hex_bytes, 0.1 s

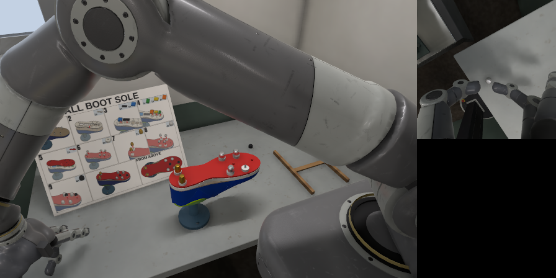R -371 613 316, 1 100 0, 16 0 99, 22, tips 0 -24 158, 30 125 157, 0 22 160, -30 125 157. Base. Camera 656, -1 59 81, 100 2 0

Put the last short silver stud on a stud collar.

7E980D822800800800DAC800800800800800800800800800800800800800800800
